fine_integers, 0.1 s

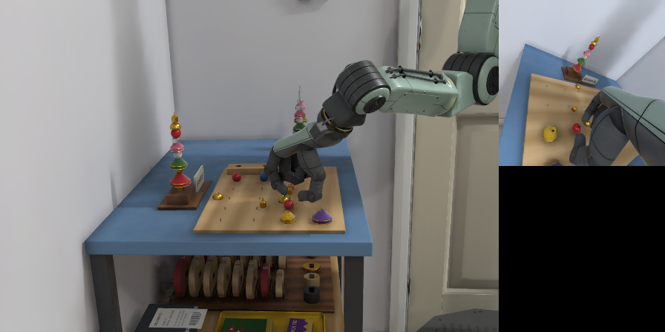R 479 339 792, 7 -3 -100, 86 -50 7, 15, tips 22 33 129, 23 80 131, 8 52 89, -13 49 79. Base. Camera 276 1308 1155, 27 -92 -29, -96 -27 -4
47890,33899,79152,26697,15319,626,1459,2198,3254,12859,2317,8000,13071,812,5247,8903,-1342,4874,7935,0,0,0

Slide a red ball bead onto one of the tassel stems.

48162,33839,78942,26701,15332,628,1506,2210,3250,12830,2236,8053,13000,811,5280,8828,-1339,4873,7944,9,0,-1
